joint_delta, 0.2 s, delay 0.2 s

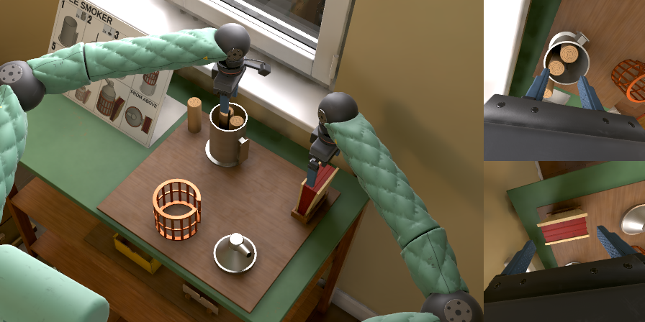R joints 106 56 -95 102 -80 95 -28, 775 -344 984, 0 0 -100, -96 27 0, 109. L joints 101 17 -91 77 -80 95 -31, 876 -58 999, 0 0 -100, -100 3 0, 51. Torso joints 511. Camera -222 -411 2320, 57 16 -81, 33 -94 5

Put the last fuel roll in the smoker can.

R500501500500500500499500 L494539503500491507383505
